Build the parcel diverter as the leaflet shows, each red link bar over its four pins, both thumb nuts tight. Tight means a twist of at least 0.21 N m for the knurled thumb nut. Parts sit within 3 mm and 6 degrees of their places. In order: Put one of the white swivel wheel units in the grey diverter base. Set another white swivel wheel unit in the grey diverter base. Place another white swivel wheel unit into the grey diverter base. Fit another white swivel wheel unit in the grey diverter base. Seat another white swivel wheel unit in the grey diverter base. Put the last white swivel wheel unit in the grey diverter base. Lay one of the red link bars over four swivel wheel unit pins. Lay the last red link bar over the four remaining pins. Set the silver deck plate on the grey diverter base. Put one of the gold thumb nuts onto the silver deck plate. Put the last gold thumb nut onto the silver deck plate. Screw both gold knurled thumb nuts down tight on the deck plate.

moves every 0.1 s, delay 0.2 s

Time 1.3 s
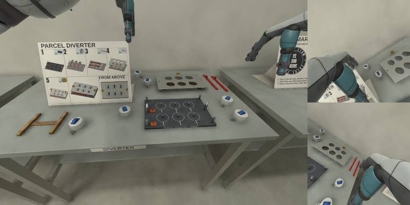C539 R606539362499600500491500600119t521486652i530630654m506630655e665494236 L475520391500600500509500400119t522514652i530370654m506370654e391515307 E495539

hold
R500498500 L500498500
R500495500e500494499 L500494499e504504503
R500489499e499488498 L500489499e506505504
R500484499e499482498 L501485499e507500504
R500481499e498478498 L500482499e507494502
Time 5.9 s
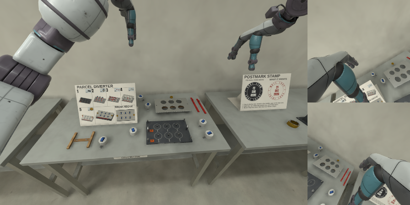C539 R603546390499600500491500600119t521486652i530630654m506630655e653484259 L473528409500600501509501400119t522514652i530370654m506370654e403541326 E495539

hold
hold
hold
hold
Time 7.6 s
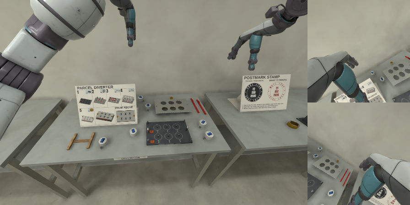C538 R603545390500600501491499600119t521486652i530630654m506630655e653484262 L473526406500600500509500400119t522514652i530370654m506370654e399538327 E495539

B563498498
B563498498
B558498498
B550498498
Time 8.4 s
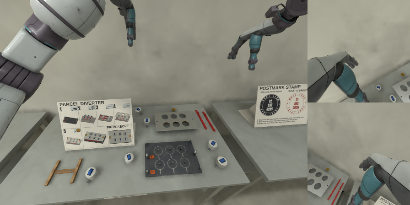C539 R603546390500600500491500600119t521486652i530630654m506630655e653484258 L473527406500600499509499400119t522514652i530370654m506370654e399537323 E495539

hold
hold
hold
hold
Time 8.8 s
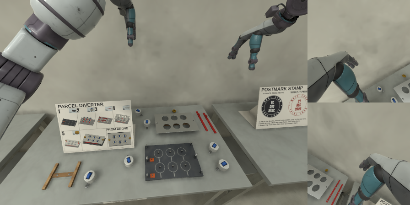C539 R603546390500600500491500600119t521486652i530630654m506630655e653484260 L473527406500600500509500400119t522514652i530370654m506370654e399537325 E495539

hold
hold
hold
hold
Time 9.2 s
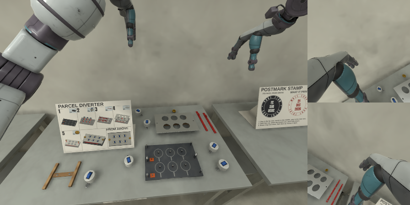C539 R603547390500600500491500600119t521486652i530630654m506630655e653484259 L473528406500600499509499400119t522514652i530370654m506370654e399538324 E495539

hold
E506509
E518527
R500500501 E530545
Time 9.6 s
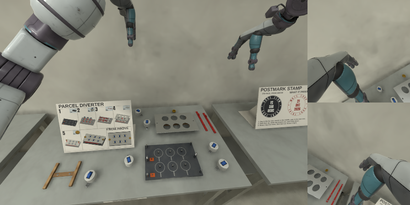C539 R603546390500600501491499600119t521486652i530630654m506630655e653484260 L473527406500600500509500400119t522514652i530370654m506370654e399538325 E495539

E531548
hold
hold
L500500500
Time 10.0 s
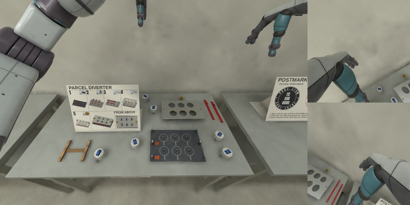C547 R617543381500600500500500600119t521486652i530630654m506630655e655481246 L489524409500600500500500400119t522514652i530370654m506370654e408535335 E500547

hold
hold
hold
hold
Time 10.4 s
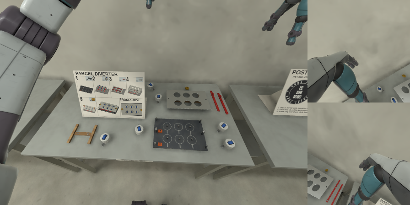C550 R623542378500600500504500600119t521486652i530630654m506630655e656480242 L496523410500600500496500400119t522514652i530370654m506370654e412534339 E503550

B499499500
B497494500
B493487500
B488480500
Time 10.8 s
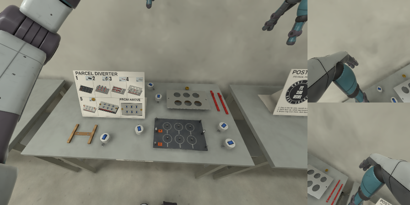C550 R623542378500600500504500600119t521486652i530630654m506630655e656480242 L496523410500600500496500400119t522514652i530370654m506370654e412534339 E503550

B483474500
B480469500
B479466500
B479465500
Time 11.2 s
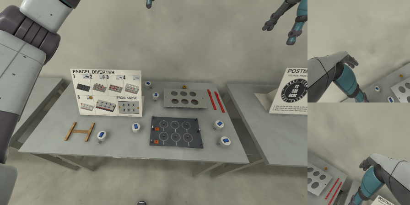C550 R623542378500600500504500600119t521486652i530630654m506630655e656480241 L496524410500600499496499400119t522514652i530370654m506370654e413534338 E503550

B480466501
B481470501
B484475500
B488481500
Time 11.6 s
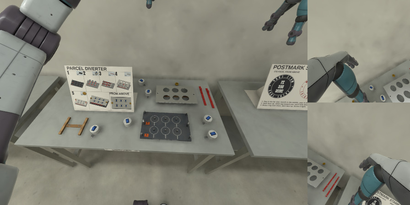C550 R623542378500600501504499600119t521486652i530630654m506630655e655480242 L496523410500600500496500400119t522514652i530370654m506370654e412534340 E503550

B493487500
hold
hold
hold
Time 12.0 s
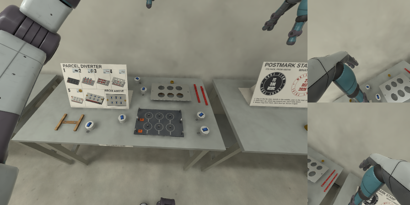C550 R623542378499600501504499600119t521486652i530630654m506630655e655480243 L496523410500600500496500400119t522514652i530370654m506370654e411534340 E503550

hold
hold
hold
hold
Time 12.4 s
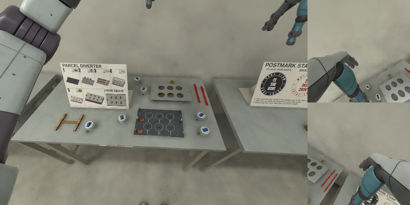C550 R623542378500600500504500600119t521486652i530630654m506630655e656480241 L496524410500600499496499400119t522514652i530370654m506370654e413534338 E503550

hold
hold
hold
hold
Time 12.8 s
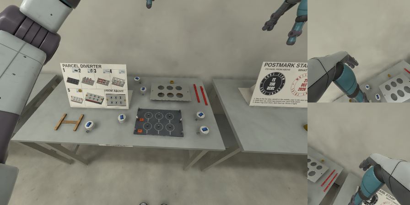C550 R623542378500600501504499600119t521486652i530630654m506630655e655480242 L496523410500600500496500400119t522514652i530370654m506370654e412534339 E503550

Le495492498
Le488481495
Le483472492
Le483469490
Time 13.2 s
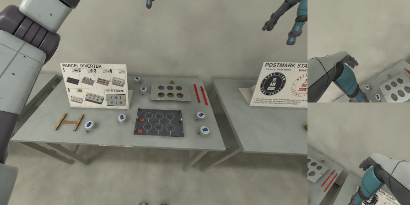C550 R623542378500600500504500600119t521486652i530630654m506630655e656480242 L496523410500600500496500400119t522514652i530370654m506370654e412533339 E503550

Le484469489
L500500500e485468488
Le487469488
L500500500e489468488
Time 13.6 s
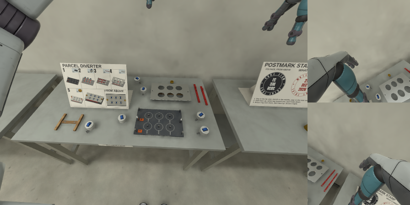C550 R623542378500600501504499600119t521486652i530630654m506630655e656480242 L496523410499600500496500400119t522514652i530370654m506370654e405521335 E503550

Le490468487
Le492469487
Le494468486
R500500500 Le496467485
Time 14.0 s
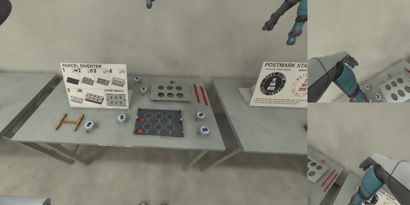C550 R623542378500600500504500600119t521486652i530630654m506630655e656480242 L496523410499600499496499400119t522514652i530370654m506370654e401507330 E503550

Le498468485
Le499469485
Le499479489
hold
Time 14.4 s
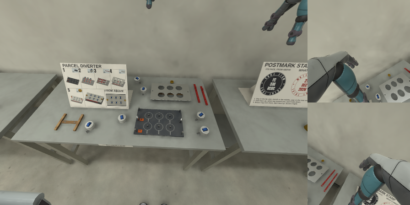C550 R623542378500600500504500600119t521486652i530630654m506630655e656480242 L496523410500600500496500400119t522514652i530370654m506370654e399494324 E503550

hold
hold
hold
L494508506500496500500t500499500i500501500m500501500
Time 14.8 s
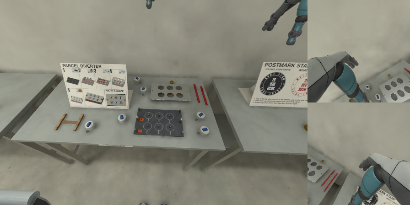C550 R623542378500600501504500600119t521486652i530630654m506630655e656480242 L496523410500600500496500400119t522514652i530370654m506370654e399488322 E503550

L488518513500490500500t500496501i500504501m500504500
L482531522500484500500t500493501i500507501m500508500
L478538529500479500500t500491501i500509501m500510500e507509508
L474544533500476500500t500490500i500509500m500510500e510511510
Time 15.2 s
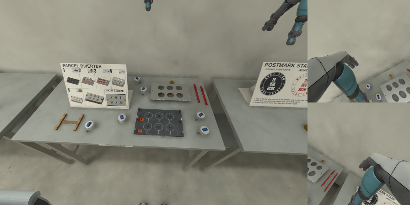C550 R623542378500600501504499600119t521486652i530630654m506630655e656480242 L494527413500600500503500400119t522512652i530373654m506371654e399490323 E503550

L473545534501474501500t499490500i500509500m500510500e513514512
L473545534501474501500t499490500i500510500m500510500e517516514
L473547534501474501500t500490500i500510500m500511500e520519516
L472547534501474501500t500494500i500503500m500505500e522522517
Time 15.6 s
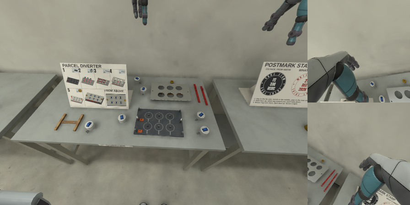C550 R623542378500600501504499600119t521486652i530630654m506630655e656480242 L483543425501600499535499406094t522499653i530385655m506384654e403495326 E503550

L473548535501474501500t501491500i500503500m500502500e525525518
L473548534500474501500t500501500i500501500m500501500e529527518
L476550531500476501500t500499500i500503500m500504500e529530517
L482554523501483501500t500499500i500504500m500504500e522531514
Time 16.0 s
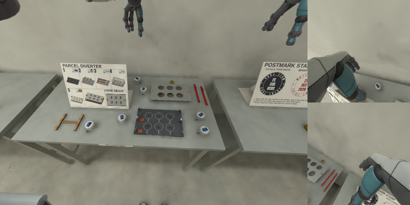C550 R623542378500600501504499600119t521486652i530630654m506630655e656480242 L472563439501600500566499425075t521489653i530393655m506393654e411504333 E503550

L489560514501489501500t500488500i500506500e515533511
L494562507t500499500i500500499e508532508
L499564502t500498500i500502500m500502500e504532506
L500565500501500500500t500504500i500499500m500501500e502533505
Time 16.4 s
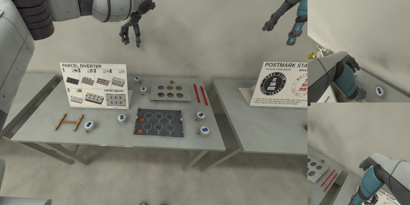C550 R623542377500600500504500600119t521486652i530630654m506630655e656480241 L464585448500600499584499445067t522485653i530398655m506397654e421517339 E503550

L500565500e504533504
L500564500e506533504
L501563500e508534503
L501560499e509534503
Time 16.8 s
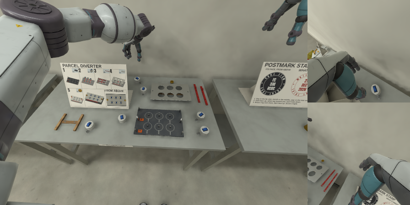C550 R623542378500600501504499600119t521486652i530630654m506630655e656480242 L463612449500600500584500446067t522485653i530398655m506398655e423530342 E503550

L500551500e509529502
L499538500
L500526500
L500513500
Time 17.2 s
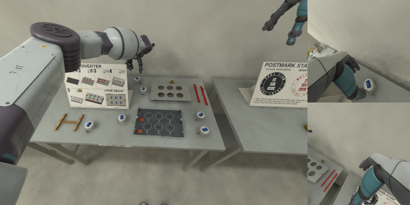C550 R623542378500600501504499600119t521486652i530630654m506630655e656480242 L463636449500600500584500446067t522486653i530398655m506398655e427544343 E503550

hold
hold
hold
hold
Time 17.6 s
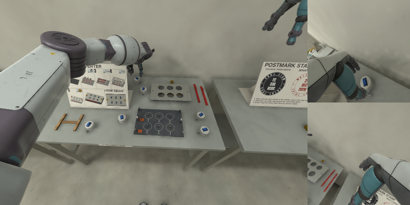C550 R623542378500600501504499600119t521486652i530630654m506630655e656480242 L464643449500600500584500446067t522486653i530398655m506398655e428548343 E503550

hold
L501501501
L501502502
hold
hold
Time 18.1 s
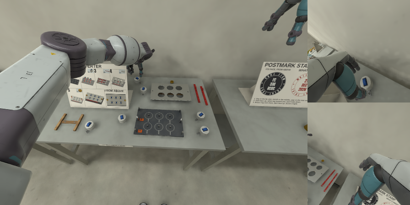C550 R623542378500600500504500600119t521486652i530630654m506630655e656480242 L464643449500600500584500446067t522486653i530398655m506398655e428549343 E503550

hold
L500508501t500499500
L501517502t500498500i500502500m500502500
L502524502i500501500m500501500
L502522503t500491500i500506500m500503500
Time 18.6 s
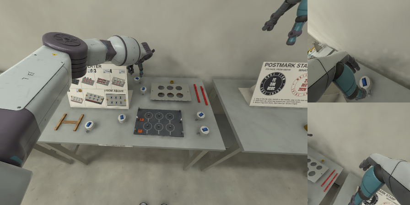C550 R623542378500600501504499600119t521486652i530630654m506630655e656480242 L464644450500600500584500446067t522486653i530398655m506398655e429550343 E503550

L501519501t499500500i500501500m500501500e509510500
L500515500t500494499i500505499m500503499
L500508499t500503500i500499500m499500500
Lm500499500
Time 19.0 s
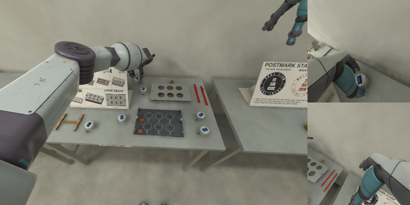C550 R623542378500600500504500600119t521486652i530630654m506630655e656480242 L464654450500600500584500446059t521481653i530402655m506401655e433556343 E503550

hold
Lt500498500i500502500m500502500
Lt500494500i500506500m500506500
Lt500490500i500509500m500509500
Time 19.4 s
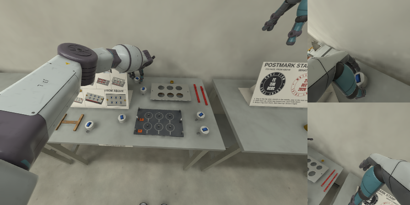C550 R623542378500600501504500600119t521486652i530630654m506630655e656480242 L464656450500600500584500446062t521483653i530401655m506400654e434557343 E503550

Lt500489500i500510500m500510500
Lt500496500i500505500m500505500
Lt500502500i500500499m500501500
Lt501488497i500509498m500503499
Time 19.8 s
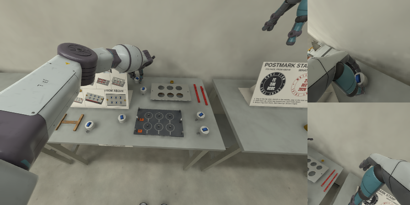C550 R623542378500600500504500600119t521486652i530630654m506630655e656480242 L464656450500600500584500446044t521474654i530410655m506410655e434557343 E503550

Lt502473493i500517496m500507497
Lt503463489i500524494m500511496
Lt503465490
Li499524494m501512497
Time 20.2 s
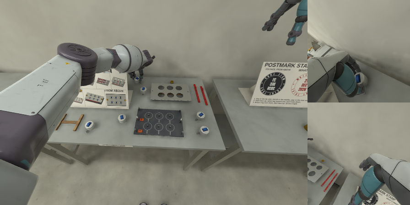C550 R623542378500600500504500600119t521486652i530630654m506630655e656480242 L464656450500600500584500446041t521472653i530411654m506411654e434557343 E503550

Lt504466490i499523494
Lt504468490i499522494m501511497
L500498501t503472492i499519495m500509497
L500488501t503474493i499518496m500508498
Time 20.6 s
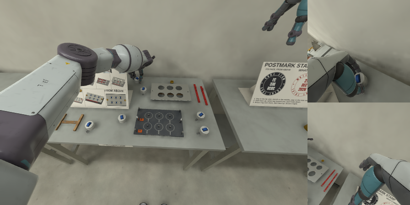C550 R623542378500600500504500600119t521486652i530630654m506630655e656480242 L464656450500600500584500446040t521472653i530412654m506412654e434557343 E503550

L500475499t502475494i499517496
L501458495500501500500t502476494e483470501
L505451487500503500500t502477494i499516496e477463499
L514461470500508500500t502478495m501507498e468464496
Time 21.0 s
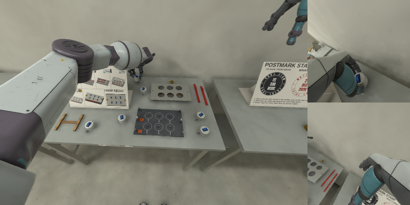C550 R623542378500600500504500600119t521486652i530630654m506630655e656480241 L464649450500600500584500446040t521472653i530411655m505411654e432554343 E503550

L522480452499513500500e463471493
L526495442498515500500e464479492
L527498441499516500500e469483492
L528500440499516500500t502476494e475486492
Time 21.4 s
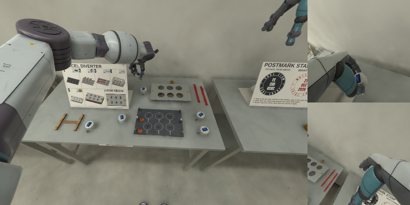C550 R623543378499600500504500600119t521486652i530630654m506630655e656480242 L471636437500600501576501436041t521473653i530411654m506411654e420540342 E503550

L528501439498516500500e480489493
L528500440498516500500e485490494
L528501439498516500500e488492495
L529500440499516499500e492493496
